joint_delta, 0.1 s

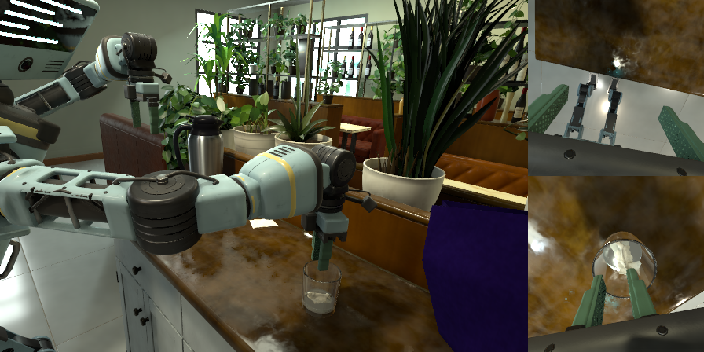R joints 114 60 -78 54 -96 97 -156, 556 -589 112, 1 1 -100, -51 -86 -2, 27. L joints 142 4 -78 80 -67 107 -98, 430 -38 325, 0 0 -100, 0 -100 0, 110. Torso joints 405. Camera 70 -921 476, 65 69 -31, 74 -68 4

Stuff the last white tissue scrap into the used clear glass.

R513473506540493513556513
